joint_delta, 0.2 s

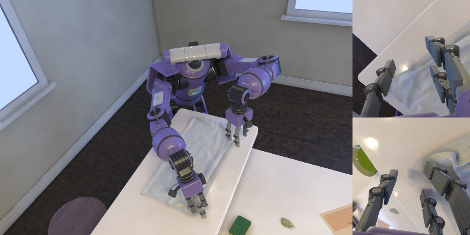R joints 116 51 -59 30 -95 82 95, 861 -282 33, 35 15 -92, -94 3 -35, 49. L joints 138 49 -83 77 -70 100 74, 623 12 111, 1 5 -100, 26 -97 -4, 60. Torso joints 413. Camera 1471 -482 1111, -73 18 -66, 32 94 -10

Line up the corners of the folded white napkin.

R499499501498501498498499 L492474512483494492425500
